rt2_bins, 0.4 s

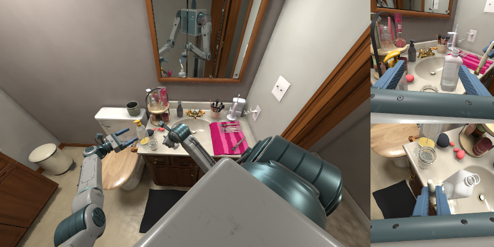R 537 -296 252, 63 -1 -78, 34 -90 28, 11. L 706 -157 255, 3 -100 -5, -100 -3 0, 94. Camera 115 -56 846, 52 -48 -70, -67 -74 0

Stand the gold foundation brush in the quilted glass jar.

0 167 140 129 157 113 100 235 128 128 128 128 128 128 37
